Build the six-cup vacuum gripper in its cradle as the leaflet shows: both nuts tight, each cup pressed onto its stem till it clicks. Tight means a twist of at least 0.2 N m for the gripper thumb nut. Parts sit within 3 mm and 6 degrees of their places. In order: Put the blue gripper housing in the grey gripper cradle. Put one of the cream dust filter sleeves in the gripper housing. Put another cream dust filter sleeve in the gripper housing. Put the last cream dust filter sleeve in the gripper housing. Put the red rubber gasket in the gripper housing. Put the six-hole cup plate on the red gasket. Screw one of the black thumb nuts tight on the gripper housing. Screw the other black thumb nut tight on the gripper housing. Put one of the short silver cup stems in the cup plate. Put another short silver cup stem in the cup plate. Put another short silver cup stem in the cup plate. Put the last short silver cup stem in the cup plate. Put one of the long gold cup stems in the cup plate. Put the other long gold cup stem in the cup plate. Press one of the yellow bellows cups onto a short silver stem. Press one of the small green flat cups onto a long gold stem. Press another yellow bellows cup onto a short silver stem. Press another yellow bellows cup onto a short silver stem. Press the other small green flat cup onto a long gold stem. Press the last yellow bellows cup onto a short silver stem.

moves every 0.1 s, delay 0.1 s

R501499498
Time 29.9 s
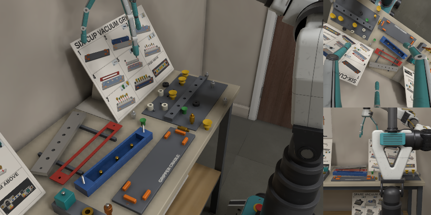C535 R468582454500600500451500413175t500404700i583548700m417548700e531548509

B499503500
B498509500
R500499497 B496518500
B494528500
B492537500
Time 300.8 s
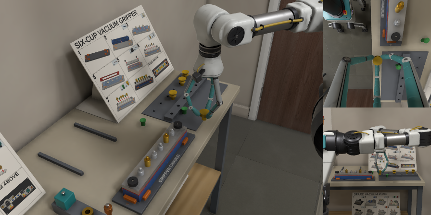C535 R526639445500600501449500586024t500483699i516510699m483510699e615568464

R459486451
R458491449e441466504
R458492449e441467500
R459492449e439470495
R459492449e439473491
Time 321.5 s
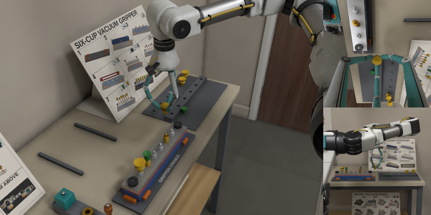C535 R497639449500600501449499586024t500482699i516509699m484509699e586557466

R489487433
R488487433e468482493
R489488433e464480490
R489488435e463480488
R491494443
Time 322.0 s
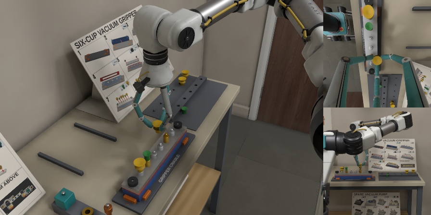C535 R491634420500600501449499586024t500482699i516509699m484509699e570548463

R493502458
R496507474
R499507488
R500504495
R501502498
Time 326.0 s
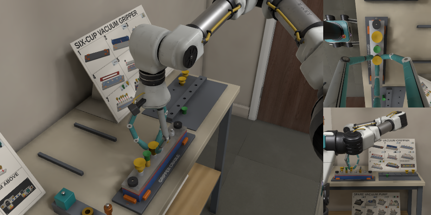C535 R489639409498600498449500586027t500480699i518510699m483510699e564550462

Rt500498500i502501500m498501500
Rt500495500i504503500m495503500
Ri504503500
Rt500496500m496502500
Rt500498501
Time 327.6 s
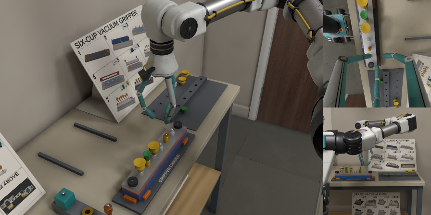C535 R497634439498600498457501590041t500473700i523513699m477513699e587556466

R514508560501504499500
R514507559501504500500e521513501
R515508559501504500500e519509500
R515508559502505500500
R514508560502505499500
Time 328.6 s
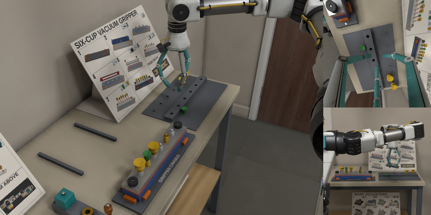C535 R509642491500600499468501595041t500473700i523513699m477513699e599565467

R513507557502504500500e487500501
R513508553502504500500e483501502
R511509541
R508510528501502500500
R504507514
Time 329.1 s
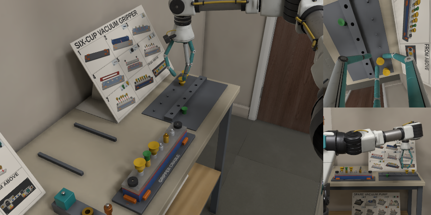C535 R515647518500600499474501597041t500473700i523513699m477513699e593565468

R502504504
R500501499
R500500498
hold
hold
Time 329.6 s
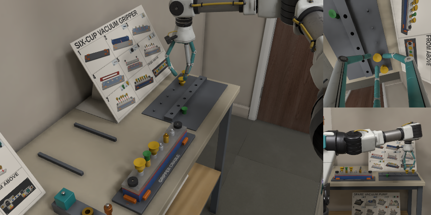C535 R516649520500600500475500597041t500473700i523513699m477513699e593566468

hold
R500504498
R499510498
R499513498
R500511498
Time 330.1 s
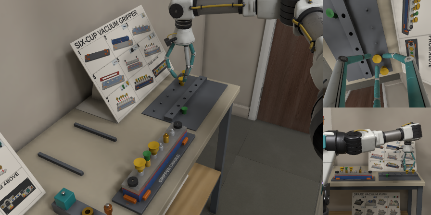C535 R516653520500600500475500597041t500473700i523513699m477513699e592567468

hold
R501501498
hold
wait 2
Rt500505500i496498500m504498500
hold
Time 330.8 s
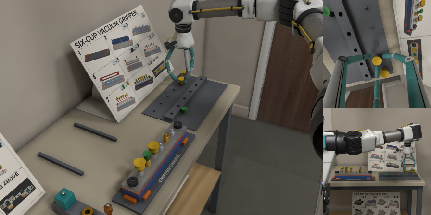C535 R516654520500600500475500597039t500474700i522513699m477513699e592567468

Rt500505500
Rt500505500i497498500m503498500
Rt500505500i497498500m503498500
Rt500505500i497498501m503498501
Rt500501500i496498500m499500500
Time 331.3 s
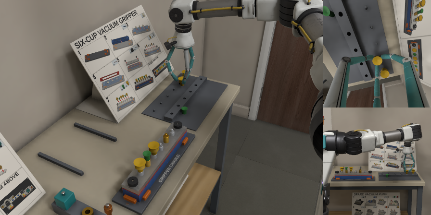C535 R516654520500600500475500597027t500482700i518510700m482510700e592567468

Rt500504498i496497498m504497498
R500499499t500508497i491494496m510494496
Rt500510497i490494496m513493496
R500494495
R499486489i489494496
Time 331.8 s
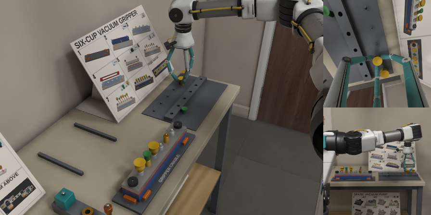C535 R516655520500600500475500597024t500483699i516509699m483510699e592567468

R496480477501499500500
R492479461501498500500i488494496m512492496
R490482447500496499500t500509497i488493496e511496499
R489484440499496500500m513492496e510496499
R488485438499495500500e506495500
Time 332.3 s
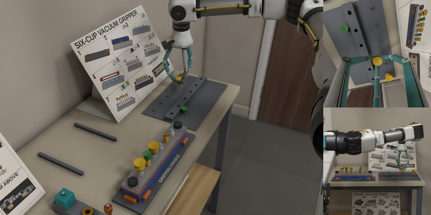C535 R512647503500600501471499596024t500484699i516510699m483510699e597565467

R488486437499495500500i487493495m513492495e504496499
R488486436499495500500e500495499
R488487436499495500500
R488487436499495500500
R488487437499495500500
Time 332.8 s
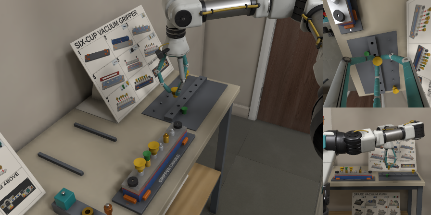C535 R507642478500600500464500593024t500484699i516510699m483510699e599564467

R488486437499496500500e487489499
R488486436499496500500
R488486437500495500500
R488487436500495500500
R488487437499495500500
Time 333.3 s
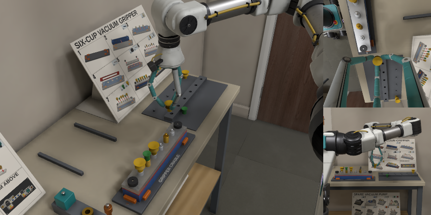C535 R500636447500600501457499590024t500483699i516510699m483510699e590557466

R488487437499495500500e470481495
R488489438499495500500
R489492439499496500500
R491500448499496500500
R493509464
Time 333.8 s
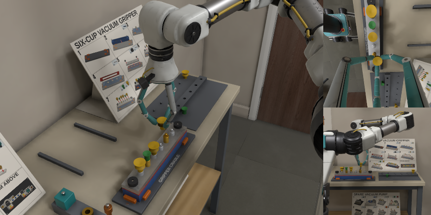C535 R495632421500600500451500587024t500483699i516510699m483510699e574549464

R497513480499498500500
R500510492
R500505497
hold
hold
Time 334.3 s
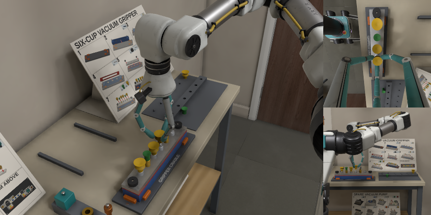C535 R494636416500600500449500586024t500483699i516510699m483510699e571550464

hold
R501499499
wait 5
R500500498501500501500
R501500497502500502500
R501501497502500502500
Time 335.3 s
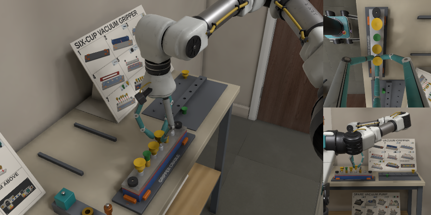C535 R494637416499600500449500586024t500483699i516510699m483510699e571551464

R501501498
R501502498
R501504498
R501504499i487493496m514493496
R500504499
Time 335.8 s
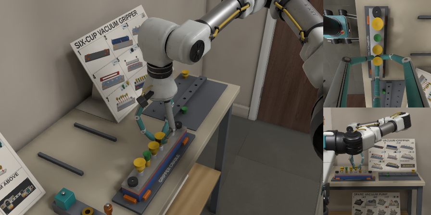C535 R494638415498600501449498586024t500484699i516510699m483510699e571551464

R500504499
R500504498
R500504498
hold
R500499499
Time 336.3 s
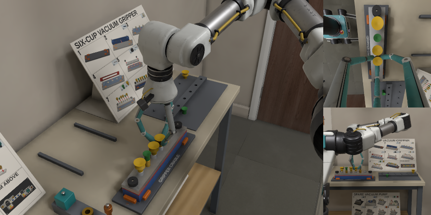C535 R494640415498600502449498586024t500484699i516510699m483510699e571552464

hold
hold
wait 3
Rt500507498i488494496m513493495
Rt500503499i494497498m506497498
Rt500499500i501500500m499500500
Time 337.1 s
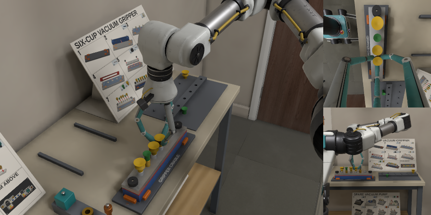C535 R494640416498600501449498586024t500484699i516510699m483510699e571552464

Ri501501500m499501500
Rt500499500i501501500m499501500
Rt500498500i502501500m498501500
Rt500496500i503502500m497502500
Rt500493500i505502500m495502500
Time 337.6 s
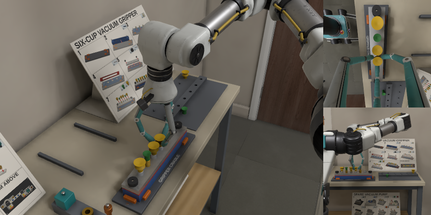C535 R494640416498600501449498586031t500480699i519512699m480512699e571552464

Rt500494500m497501500
Rm498501500
Rt500498500
R501491500
R502480502500499500500
R507477516500495500500
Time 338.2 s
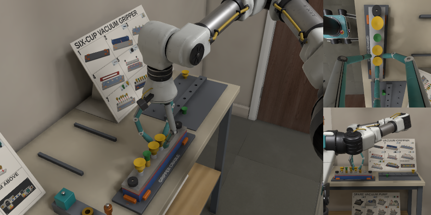C535 R494638416498600501449498586041t500473699i523513699m477514699e572552464

R514483534500490500500
R520496549500486499500
R523508556500484499500e547521507
R524515558500484499500
R524518557501484499500
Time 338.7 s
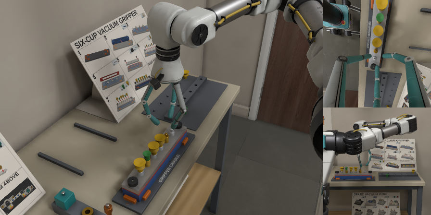C535 R501635434498600500435499576041t500473699i523513699m477514699e590558467

R524518557501483499500
R524519557501483499500
R523519557501483499500
R522519555501484499500
R519517546501486500500e520511498
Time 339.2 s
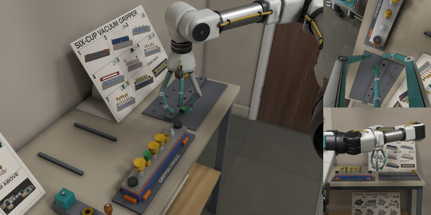C535 R512644460499600500417500556041t500473699i523513699m477514699e605568466

R514516534501490500500e514506498
R508512519501494500500
R504508508
R501504501
hold
